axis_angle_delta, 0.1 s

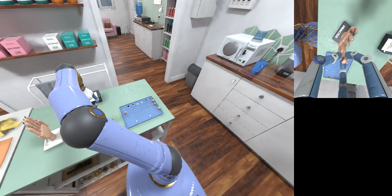R 500 260 250, 1 -3 -100, 97 -26 2, 13, tips 0 -13 146, 14 7 146, -13 8 146. Base. Camera 13 117 731, 62 -30 -72, -43 -90 0

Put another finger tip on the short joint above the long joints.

position: -0.1 0.0 -0.2; rotation: 0.64 0.06 0.76 0.1; gripper: 0.0; thumb: 0.0 0.7 -0.4; index: -1.1 -0.4 -0.5; middle: 1.1 -0.7 -0.6
